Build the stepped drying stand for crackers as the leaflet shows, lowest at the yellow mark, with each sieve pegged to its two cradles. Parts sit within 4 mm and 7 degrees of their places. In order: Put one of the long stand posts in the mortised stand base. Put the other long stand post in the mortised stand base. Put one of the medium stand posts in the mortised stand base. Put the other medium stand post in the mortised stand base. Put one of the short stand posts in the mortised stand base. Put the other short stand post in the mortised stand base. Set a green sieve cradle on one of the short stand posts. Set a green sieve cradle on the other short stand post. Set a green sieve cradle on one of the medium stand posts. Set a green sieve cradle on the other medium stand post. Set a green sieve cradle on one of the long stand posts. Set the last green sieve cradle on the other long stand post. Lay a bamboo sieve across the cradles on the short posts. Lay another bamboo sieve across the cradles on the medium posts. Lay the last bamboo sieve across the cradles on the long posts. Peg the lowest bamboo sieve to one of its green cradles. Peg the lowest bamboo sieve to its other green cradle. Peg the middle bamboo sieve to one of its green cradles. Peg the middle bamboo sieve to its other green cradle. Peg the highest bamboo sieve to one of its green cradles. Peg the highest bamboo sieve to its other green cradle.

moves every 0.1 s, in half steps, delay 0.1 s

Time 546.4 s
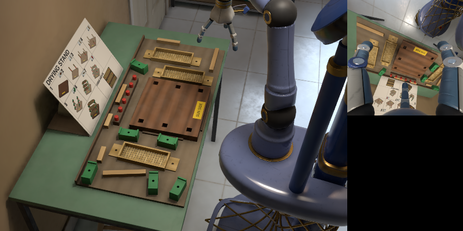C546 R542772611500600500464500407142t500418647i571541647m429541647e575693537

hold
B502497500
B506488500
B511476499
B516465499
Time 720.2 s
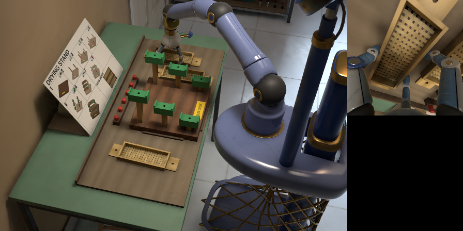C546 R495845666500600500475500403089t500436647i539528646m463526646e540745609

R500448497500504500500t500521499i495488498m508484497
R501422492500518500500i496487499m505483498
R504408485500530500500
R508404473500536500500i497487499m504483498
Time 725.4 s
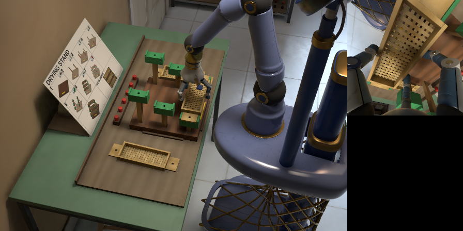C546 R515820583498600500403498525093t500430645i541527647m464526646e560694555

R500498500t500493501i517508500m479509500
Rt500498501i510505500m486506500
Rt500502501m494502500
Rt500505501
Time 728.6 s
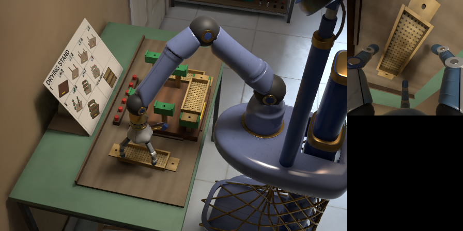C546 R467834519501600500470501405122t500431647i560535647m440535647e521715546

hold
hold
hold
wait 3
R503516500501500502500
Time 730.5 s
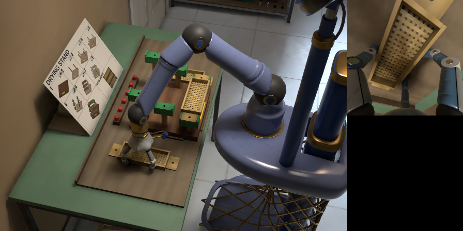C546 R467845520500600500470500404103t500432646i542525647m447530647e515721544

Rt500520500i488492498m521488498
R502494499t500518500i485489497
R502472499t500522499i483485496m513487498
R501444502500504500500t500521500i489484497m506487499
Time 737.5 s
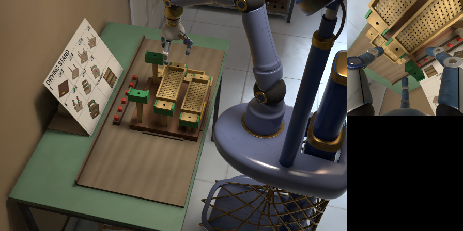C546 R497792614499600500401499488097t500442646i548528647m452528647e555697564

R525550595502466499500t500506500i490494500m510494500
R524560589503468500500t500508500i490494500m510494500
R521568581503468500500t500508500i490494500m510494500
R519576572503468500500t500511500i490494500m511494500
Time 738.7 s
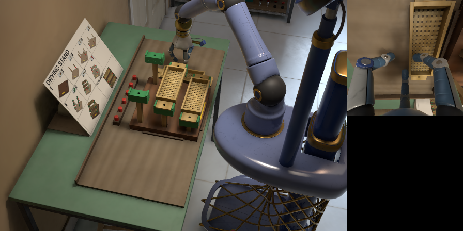C546 R508837651500600500429500429044t500466646i524514646m476514646e547724599

Rt500503499i497499499m503499499
R500500500500500500500t500500501i505503502m496503502
Ri503502501m497502501
hold
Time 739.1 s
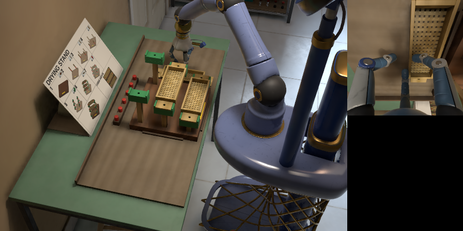C546 R508838651500600500430500429039t500470646i523513646m478513646e546724599

hold
R500508500m499500500
R502516499
R500518500
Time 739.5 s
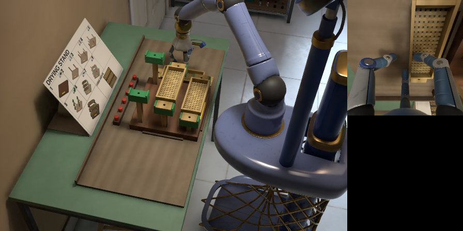C546 R508838651500600500430500429043t500470647i526515647m475515647e546724600

R500514500499498498500
R500510500
R500506500
R502502503
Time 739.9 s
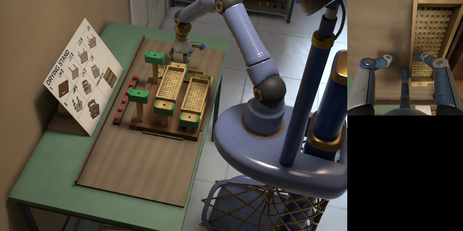C546 R508842651501600500431500428043t500470647i526515647m474515647e546726601

R503500510
R503500515
R505500514i500499500
R504500509
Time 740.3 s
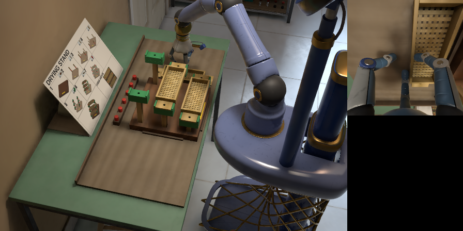C546 R508842653501600499431500428044t500470647i526516647m474515647e546728602

R501500504
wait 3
Ri499499500
hold
Ri499498500
hold
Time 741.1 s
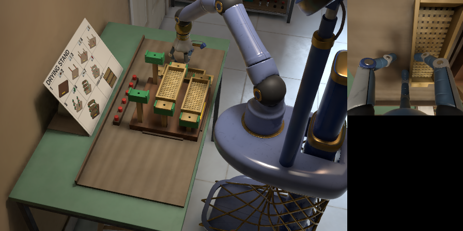C546 R508842654501600500431500428044t500470647i526515647m474515647e546728602

hold
hold
R499482496500496500500
R499464488500492500500
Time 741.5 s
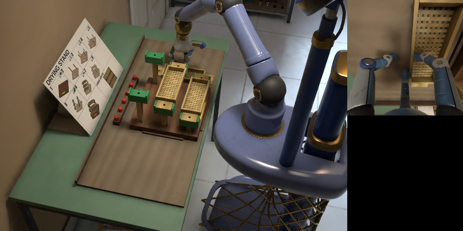C546 R508842654501600500431500428044t500470647i526514647m474515647e546728602

R500464476500482500500i500501500
R500474466500472500500t500498500i502502500m498501500
R498482460498466501500t500492500i507505500m493504500
R499488457498466501500t500487500i512507500m488507500
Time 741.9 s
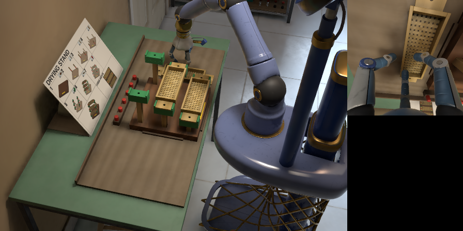C546 R508835648500600500444500417045t500469647i527515647m473515647e548722599

R499492457500466500500t500483500i515509500m485509500
R499496457500468500500t500482500i516509500m484509500
R499506464499472498500t500482500i516510500m484509500
R500514473499476498500t500482500i516510500m484509500
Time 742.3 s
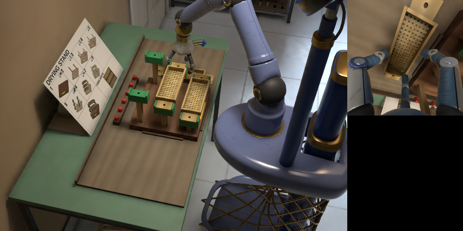C546 R508834638500600500466500406084t500449647i543525647m457525647e551717595

R500512486500486500500t500484500i515509500m485508500
Ri510505499
hold
R500500500
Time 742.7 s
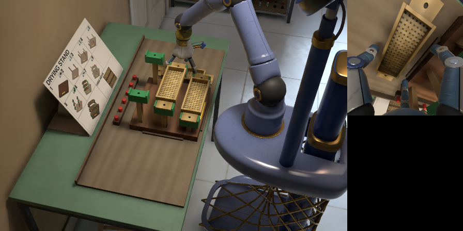C546 R508835636500600500474500403121t500431647i559534647m441534647e551716594

hold
hold
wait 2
R500516500498498501500
R500532500
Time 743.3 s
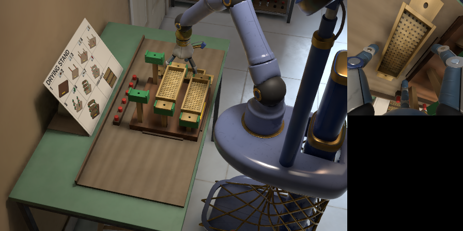C546 R508836636500600500474500403123t500430647i560534646m440534647e551716594

R500534503
R500530500t500504499i497499500m502500499
R500524500t500510499i492496500m506497499
R500518500t500512500i489494500m510495500
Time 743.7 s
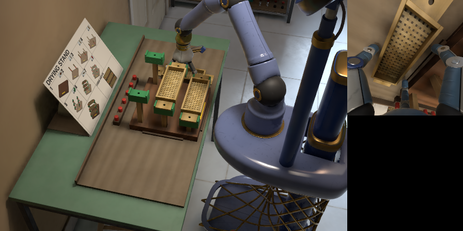C546 R508843636500600499475499403122t500431647i560534646m440534647e549720598

R500508500t500507500i489494500m511494500
Rt500494500i500499500m511493500
Rm510493500
Rt500498500i499498500m500499500
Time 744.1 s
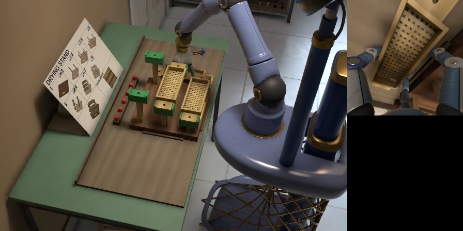C546 R508845636500600499475499403104t500437646i550530646m451530646e548722598

Rt500507501i491494500m504497500
Rt500514501i483491500m510494500
Rt500517501i480489499m516490499
Ri486489499
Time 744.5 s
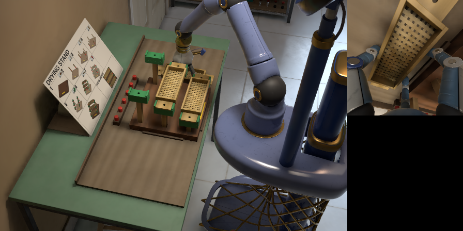C546 R508845636500600499475499403097t500435647i546528646m456527647e548722598

R500496500t500523499i488486497m513487497
R500474500i493486498m509487497
R500450500500504500500t500522499i494486498m507485497
R502428499499518498500i495485498m505483497
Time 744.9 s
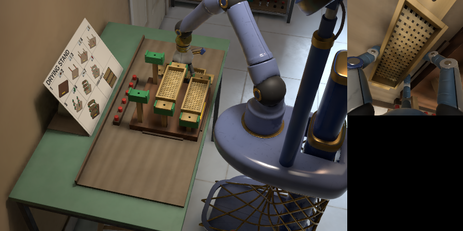C546 R508843636500600499475499403086t500436646i536527646m465527646e549720598

R502414499499530498500
R500410500500534500500i497485498m503483498
R498410497500536500500
R494410495499536498500
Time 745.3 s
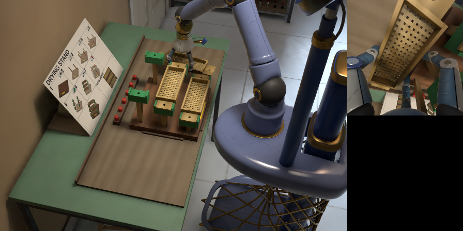C546 R508825636500600500457500410086t500435646i536526646m465526646e553711590

R491412491499536498500i499486499m502483498
R485414486499536498500
R481414479499536498500i500485499
R473418472500536500500i489490497m510490497
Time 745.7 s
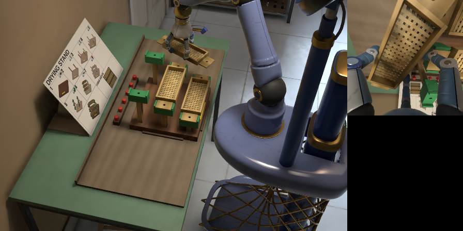C546 R506806634500600500434500425086t500435646i537525646m465525646e555705581

R467424467498536501500
R459432460497536500500
R455442454499536498500
R447452447500536500500
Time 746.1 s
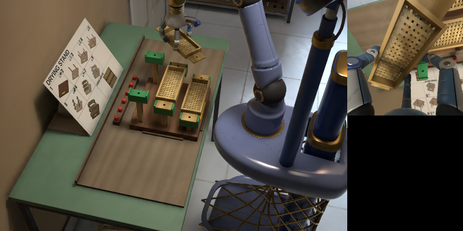C546 R499789627500600499416500447081t500436646i532527645m469526645e555701573

R444460442500536500500
R441470441498534501500i495487499m505488499
R440478440498534501500
R440488437500536500500
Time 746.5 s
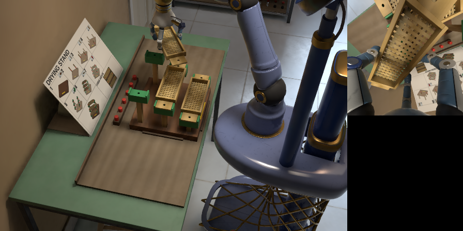C546 R486780614500600500404500472081t500436646i531527645m469526645e551700567

R438498436500536500500
R440516440498536501500
R447534447498534501500
R461550459498532501500
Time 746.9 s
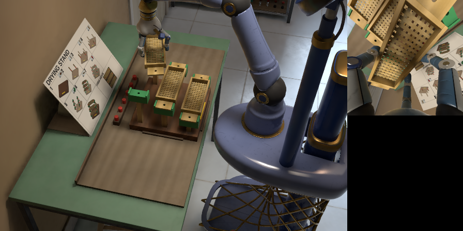C546 R473780601500600500400500499081t500436646i531527646m469526646e544702564

R474558474500530500500
R486554488500524500500i496486498m504487498
R495542496500516503500
R500522500
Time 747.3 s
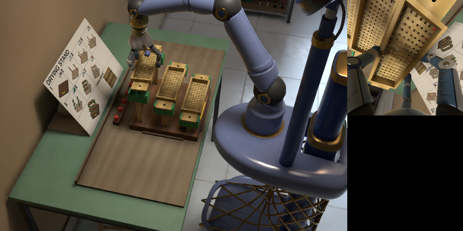C546 R466791594501600500402501522081t500436646i531527646m469526646e538705563

R500504500500502500500
R500498500
hold
hold
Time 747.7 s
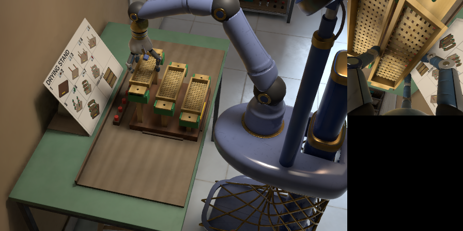C546 R466794594500600500403500525081t500436646i531526646m469526646e537706564

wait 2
R501500502501498502500i496485498m504486498
R501500502502498503500
R501502502
R501506502
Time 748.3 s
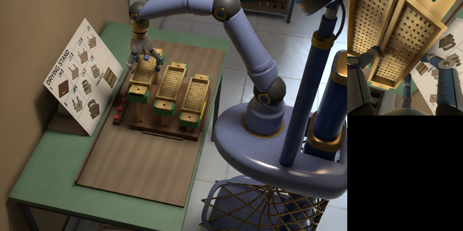C546 R466794595499600500403499524081t500436646i531526646m469526646e538705563

R501510502
R500510500
R500510500
R500510500
